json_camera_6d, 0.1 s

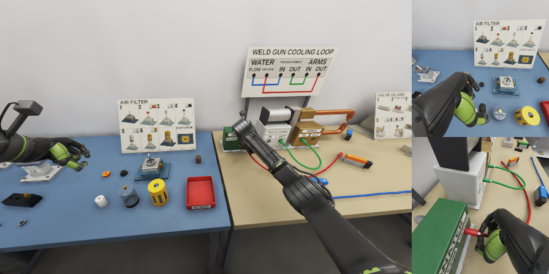R 211 57 746, -19 44 88, 98 19 12, 0, tips 16 37 106, 18 56 108, 7 45 63, -10 42 56, -22 41 51. L -359 76 421, 49 63 60, 48 38 -79, 19, tips 17 -23 107, 17 -70 107, 6 -43 74, -10 -40 66, -21 -39 59. Base. Head -4 34. Camera 518, 0 -83 -56
{"right": {"position": [0.211, 0.057, 0.746], "rotation": [0.112, -0.879, 0.464, 0.975, 0.187, 0.119], "gripper": 0.000, "thumb": [0.016, 0.037, 0.106], "index": [0.018, 0.056, 0.108], "middle": [0.007, 0.045, 0.063], "ring": [-0.010, 0.042, 0.056], "little": [-0.022, 0.041, 0.051]}, "left": {"position": [-0.359, 0.076, 0.421], "rotation": [0.725, -0.679, 0.118, 0.481, 0.376, -0.792], "gripper": 0.019, "thumb": [0.017, -0.023, 0.107], "index": [0.017, -0.070, 0.107], "middle": [0.006, -0.043, 0.074], "ring": [-0.010, -0.040, 0.066], "little": [-0.021, -0.039, 0.059]}, "base": [0.000, 0.000, 0.000], "head": [-0.070, 0.593]}

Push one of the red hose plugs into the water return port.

{"right": {"position": [0.211, 0.061, 0.744], "rotation": [0.109, -0.878, 0.466, 0.975, 0.185, 0.122], "gripper": 0.000, "thumb": [0.019, 0.051, 0.098], "index": [0.021, 0.042, 0.098], "middle": [0.007, 0.045, 0.065], "ring": [-0.011, 0.043, 0.056], "little": [-0.022, 0.041, 0.052]}, "left": {"position": [-0.359, 0.075, 0.425], "rotation": [0.725, -0.678, 0.120, 0.481, 0.374, -0.793], "gripper": 0.019, "thumb": [0.016, -0.023, 0.106], "index": [0.017, -0.070, 0.108], "middle": [0.006, -0.044, 0.073], "ring": [-0.010, -0.040, 0.065], "little": [-0.022, -0.039, 0.059]}, "base": [0.001, 0.000, 0.001], "head": [-0.068, 0.593]}
